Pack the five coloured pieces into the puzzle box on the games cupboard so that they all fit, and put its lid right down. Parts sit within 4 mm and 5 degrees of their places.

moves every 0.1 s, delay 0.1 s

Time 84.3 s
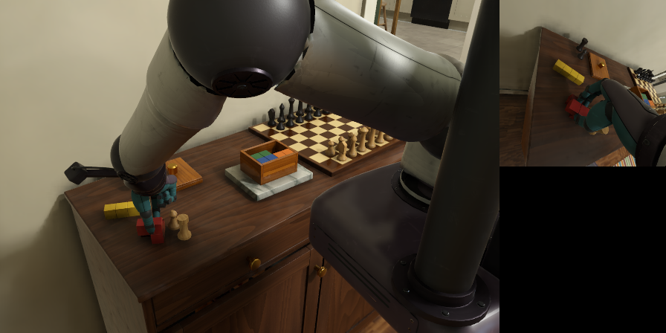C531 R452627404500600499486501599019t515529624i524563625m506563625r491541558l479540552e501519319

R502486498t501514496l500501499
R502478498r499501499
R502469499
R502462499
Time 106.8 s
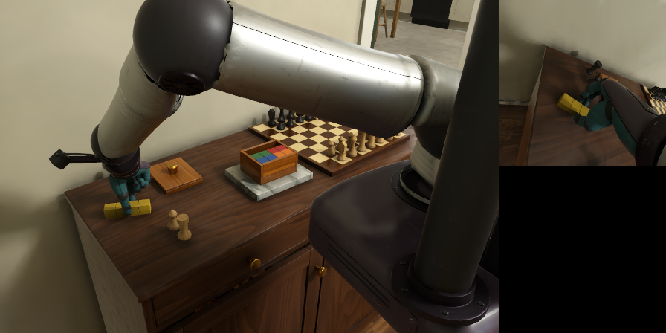C531 R434633426500600499480500598020t515529624i524564626m507564625r490540564l479539557e488527342

Rr500500497l500500498
hold
Rr500500497l500500498
hold
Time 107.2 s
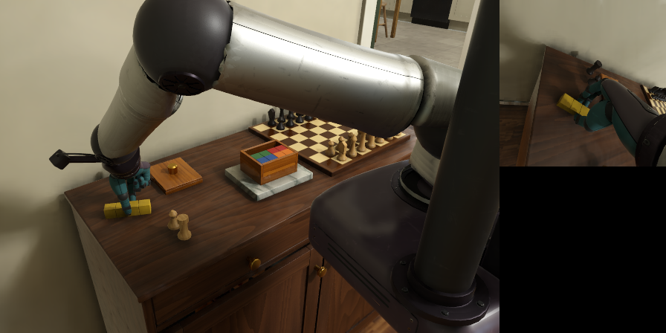C531 R434633426500600499480500598019t515529624i523564626m506564625r490540560l479540555e488527342

Rr500501497l500501498
hold
R502499499t501513497i499494498m500494498l500501499
R501496499t501514496i499493498m500493498r500501499l500501499
R501490499l500501499
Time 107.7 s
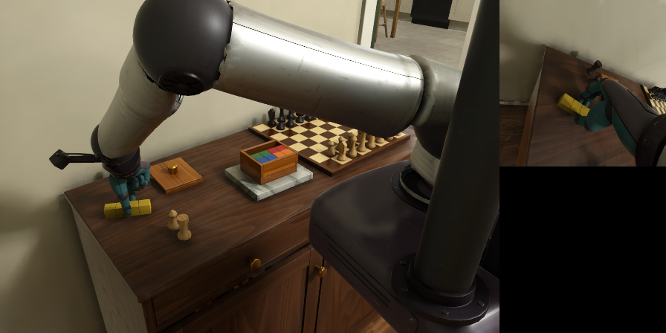C531 R434633426500600499480500598019t515529624i523564625m506564625r490541557l478541552e488527342

R501482499t501514496r499501499
R502473499
R502465500
R504460501501499500500
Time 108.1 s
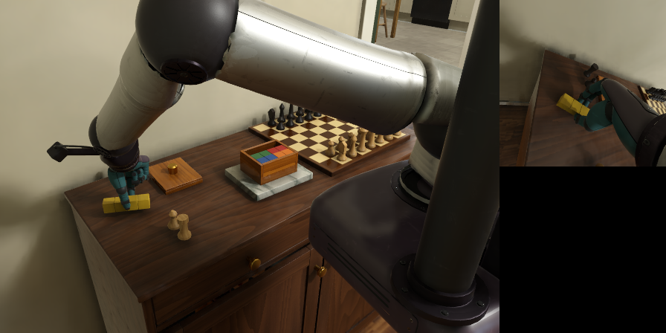C531 R434628426500600499480501598019t515530624i523564625m506563625r490542556l478542551e490523341

R506459502500498500500
R511462504500496500500
R519467510500495500500
R529476515500495500500
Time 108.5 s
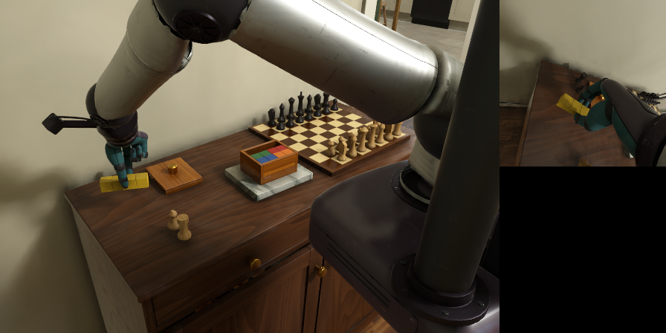C531 R435614427499600500477500597019t515530624i523564625m506563625r490542556l478542551e495513341

R536487519500494500500
R539495520500494500500
R540500519500494500500
R540500519500494500500
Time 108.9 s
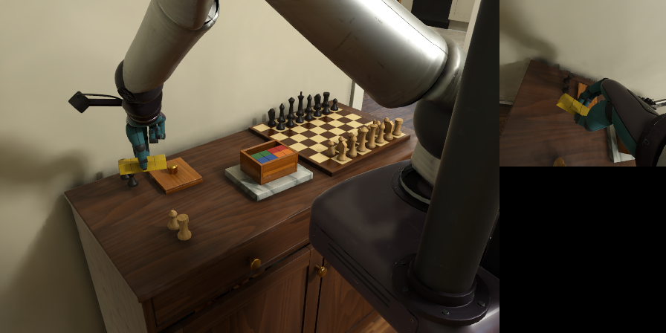C531 R445608433500600499471500596019t515530624i523564625m506563625r490542556l478542551e501502347

R540500518500494500500
R540499519500494500500
R539499519500494500500
R539499520500494500500
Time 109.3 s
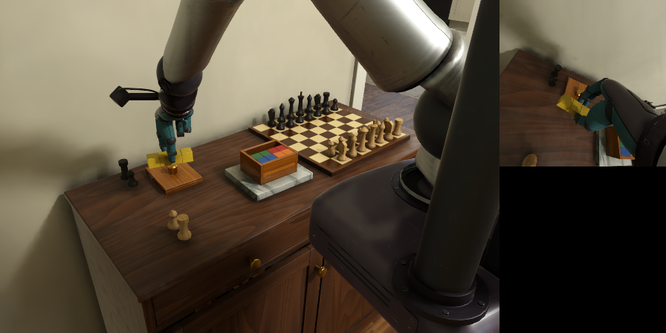C531 R459608440500600499464501593019t515530624i523564625m506563625r490542556l478542551e506494357

R539499520500494500500
R540499521500494500500
R539498520500494500500
R539498520500494500500
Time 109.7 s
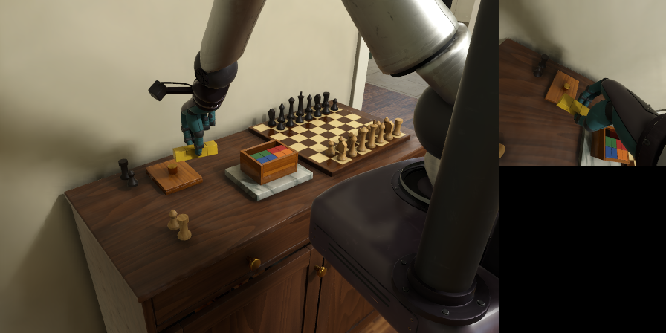C531 R472608447500600499458501591019t515530624i523564625m506563625r490542556l478542551e515487371

R538498520500494500500
R539499521500494501500
R539500521500494501500
R539500521500494501500
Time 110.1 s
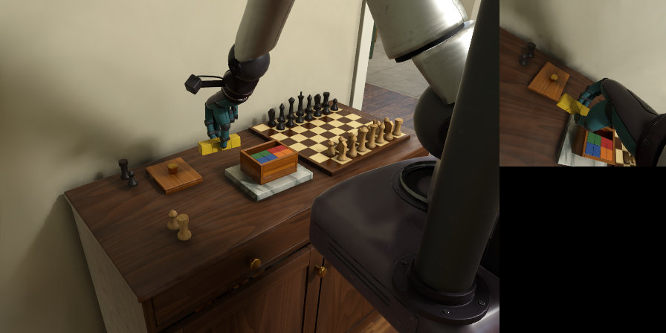C531 R484608455500600499451501587019t515530624i523564625m506563625r490542556l478542551e527483385

R539501521500495500500
R539501521500495500500
R539502521
R536506518500498500500t500514496r500501500
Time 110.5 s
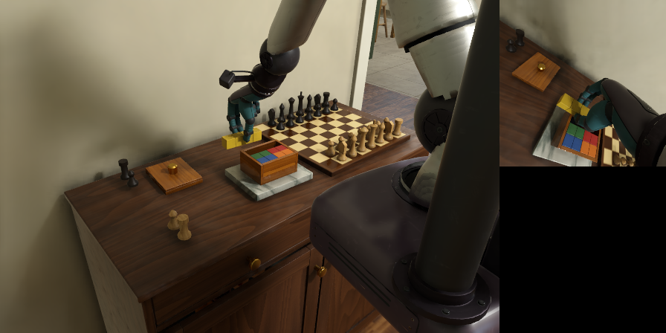C531 R497608462500600499445501584019t515530624i523564625m506563625r490542556l478542551e543481398

R528511514
R518514508
R509513504
R504509500
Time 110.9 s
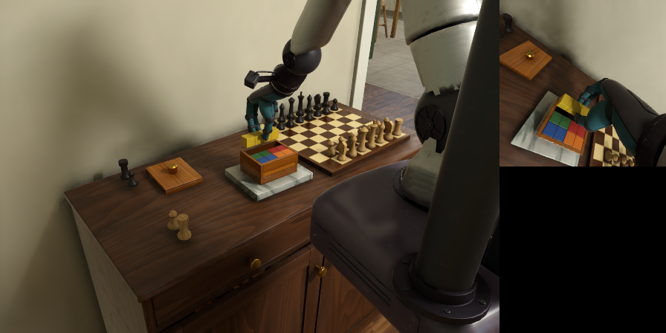C531 R507611468500600499444501583019t515530624i523564625m506564626r490543556l478542551e552482406

R502505499
hold
hold
hold
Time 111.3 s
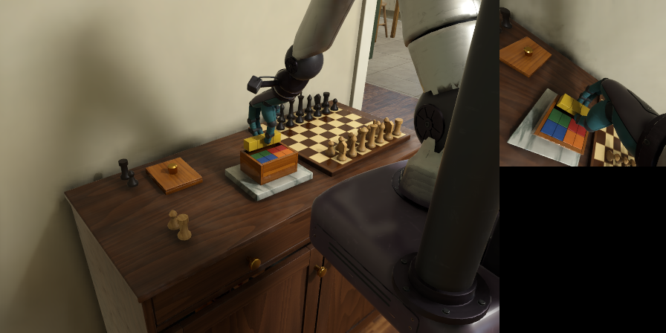C531 R508613468500600499444501583019t515530624i523564625m506564626r490543556l478542551e552484407

hold
hold
R500501498
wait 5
R502501498501500500500
hold
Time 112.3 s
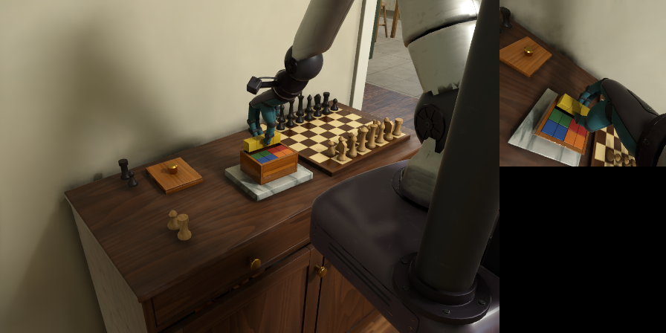C531 R508613468500600499444501583019t515530624i523564625m506564626r490543556l478542551e552484407

R502501497502500500500
hold
R502501497502500500500
hold
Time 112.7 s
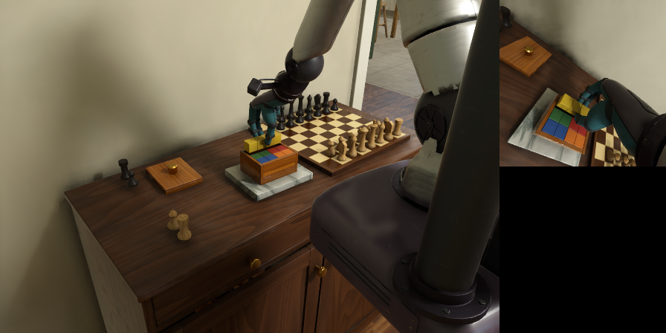C531 R508613468500600501444499583019t515530624i523564625m506564626r490543556l478542551e550484407

R501502498
hold
hold
hold
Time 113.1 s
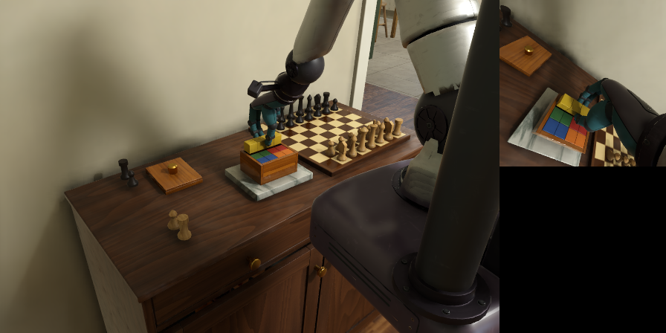C531 R508614467500600502444499583019t515530624i523564625m506564626r490543556l478542551e549484406

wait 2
R502500499
hold
R502501498500500499500
R501501499
R500502499
hold
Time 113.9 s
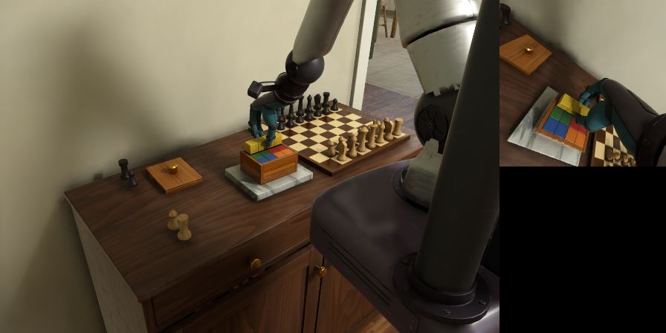C531 R508614467501600502444499583019t515530624i523564625m506564626r490543556l478542551e549484406

hold
R501501498
hold
R501502498
hold
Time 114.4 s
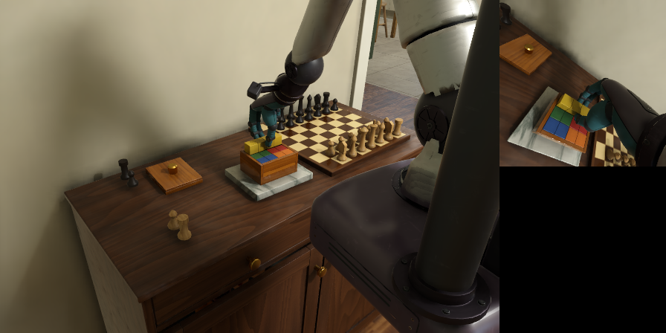C531 R508614467501600502444499583019t515530624i523564625m506564626r490543556l478542551e548484406

R501502499
hold
hold
R501501499
R501502499t502513497i499492498m500492497
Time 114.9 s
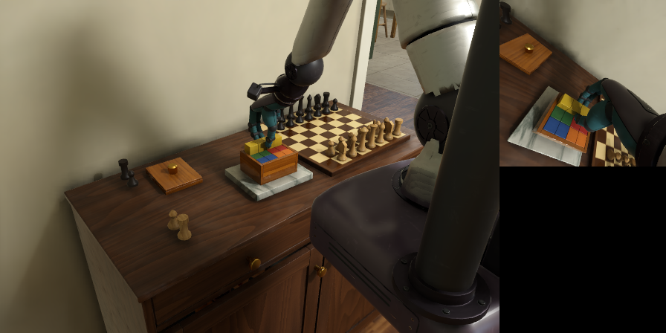C531 R508615467501600502444499583019t515530624i523564625m506564626r490543556l478542551e548484407

hold
R501502499
R501502499
hold
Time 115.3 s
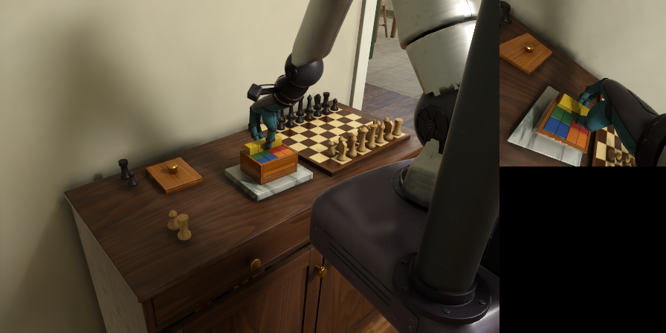C531 R508615467501600502444499583019t515529625i523563625m507563625r490543556l478542551e548484407

R501502499
R501502499
R501502499
R501502499
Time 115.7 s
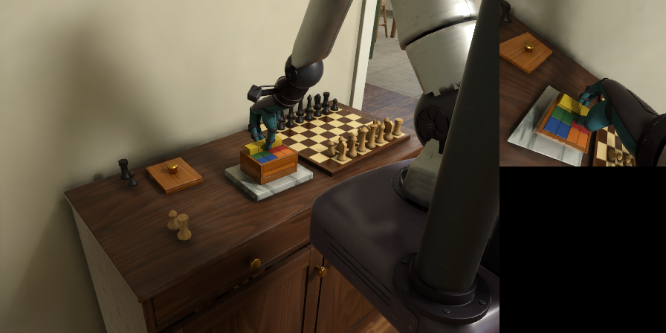C531 R508616467501600502444499583019t515529625i523563625m507563625r490543556l478542551e547485407

R501502499
hold
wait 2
Rt501511497i500495498m499495498
R501501499t500504499i500498499m500498499
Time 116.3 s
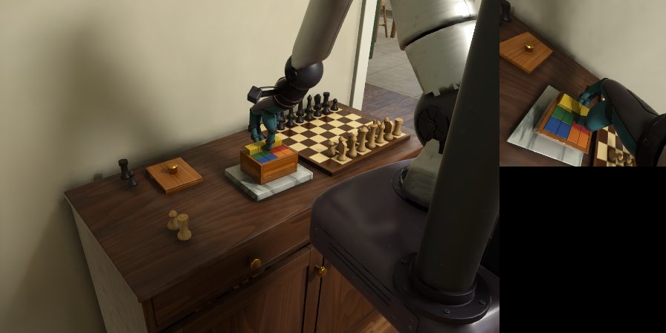C531 R508617467501600502444499583019t515529625i523563625m507563625r490543556l478542551e547485408

Rt500499500i500501500m500501500
Rt500497500i499503500m500503500
R501501499t500497500m500503500
Ri500502500
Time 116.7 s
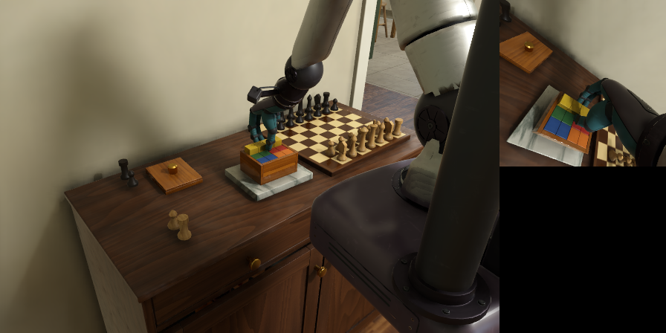C531 R508617467501600502444499583022t515527625i523565625m507565626r490543556l478542551e547485408

Rt500496500i500503500m500503500r500499501l500499501
Rr500499504l500500503
Ri500502500l501498505
Rr500499507l501499503
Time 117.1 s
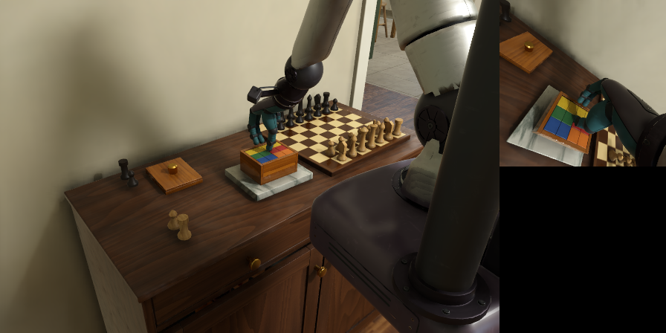C531 R508617467501600502444499583029t515525624i523568625m507568625r490542558l478541552e547485408

Ri501500500l501498503
Rr500499504l501499503
Rr500500502
Rl500500502
